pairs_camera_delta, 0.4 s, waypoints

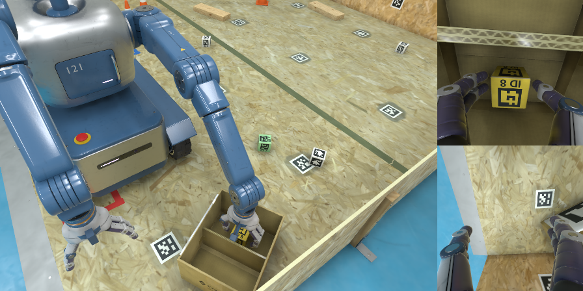R -274 240 667, -2 69 72, 82 -40 40, 126, tips 0 -75 146, 12 74 147, -12 74 147. L 68 279 887, -1 69 72, -89 -33 30, 74, tips 0 46 145, 12 -45 146, -12 -45 147. Camera 881, 1 -69 -72

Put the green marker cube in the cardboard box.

R: position x=+0 y=+0 z=+0 | L: position x=+6 y=-98 z=-85 rotation rx=-0.9 ry=+1.5 rz=+2.6 grip=+1 thumb thumb_x=+0 thumb_y=+0 thumb_z=+0 index index_x=+0 index_y=-1 index_z=+0 middle middle_x=+0 middle_y=-1 middle_z=+0
